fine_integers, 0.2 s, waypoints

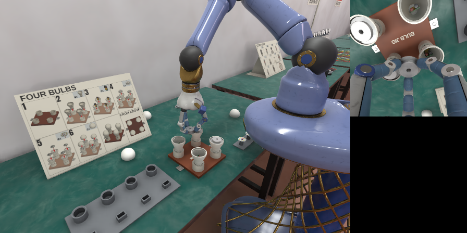R 421 70 121, 0 -1 -100, 100 5 0, 32, tips 0 -23 146, 21 12 146, -22 12 146. Base. Camera 336 671 491, 20 -86 -47, -98 -22 -2
42100,6972,12071,21638,22717,-103,3226,0,-2263,14600,2127,1218,14648,-2206,1229,14641,0,0,0

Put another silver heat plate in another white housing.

39669,11689,11847,22577,21913,-115,1768,0,-1979,14507,1837,1060,14457,-1815,1036,14459,-1,-3,-1
